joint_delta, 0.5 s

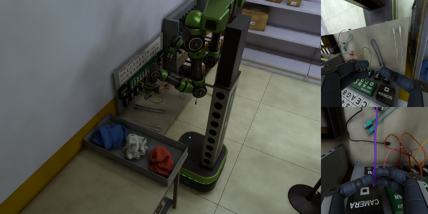R joints 3 -6 114 -30 -90 -101, 476 -269 214, 21 16 -96, -16 98 13, 3, tips 0 -10 127, 12 11 131, -12 9 131. L joints 39 -16 142 -1 -108 -138, 301 323 314, 10 -46 -88, 24 87 -43, 22, tips 0 20 129, 12 -19 130, -12 -19 130. Torso joints 760. Base. Camera -438 1565 1490, 36 -65 -67, -87 -48 1

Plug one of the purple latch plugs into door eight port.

R498584201491627570497t500509495i500491495m500490494 L500500500500500500501t500501499i500500500m500500500 B500500500
